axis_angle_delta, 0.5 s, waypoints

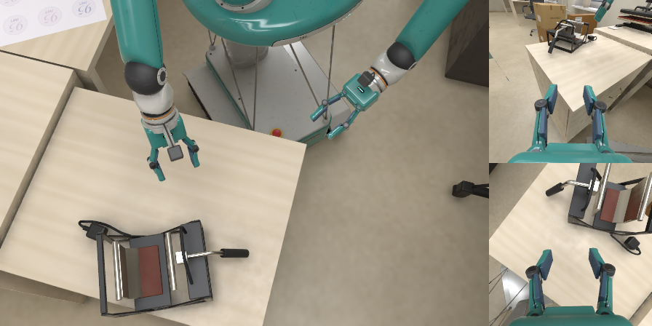R 406 -496 181, 41 -8 -91, -8 -100 5, 64. L 455 -151 113, 14 -94 -32, -99 -16 3, 46. Camera 759 -539 1079, -30 18 -94, 50 87 0

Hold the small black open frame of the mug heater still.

right position: 6.0 -2.1 -4.7; rotation: 0.00 -0.68 -0.73 20.5
left position: 0.6 -5.0 -4.0; rotation: 0.64 -0.76 -0.12 10.7
